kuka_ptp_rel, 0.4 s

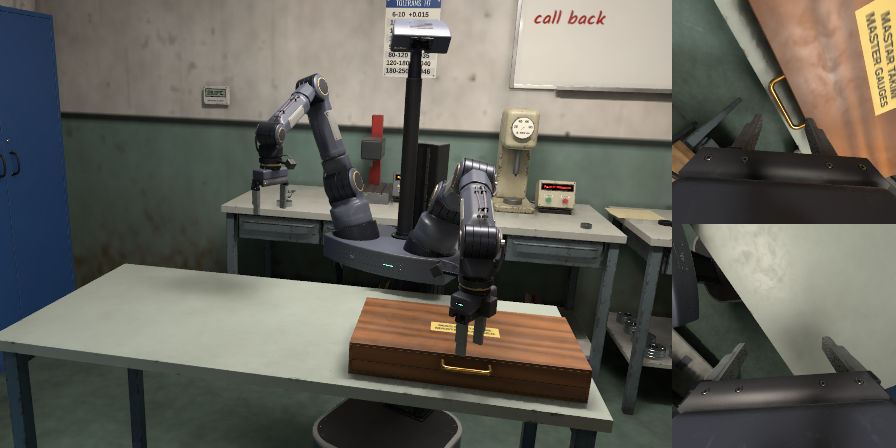R joints -11 9 -7 108 -21 66 -77, 394 -241 265, 0 0 -100, 100 0 0, 108. L joints 24 59 -8 36 -12 77 -122, 594 502 120, -3 0 -100, -99 12 3, 60. Torso joints 598. Base. Camera 1637 886 636, -79 -56 -24, -58 81 3

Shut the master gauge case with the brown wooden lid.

L: PTP_REL {A1 0.72, A2 -1.57, A3 2.50, A4 2.05, A5 -1.97, A6 -0.95, A7 -14.57}
L: GRIP(78.6)
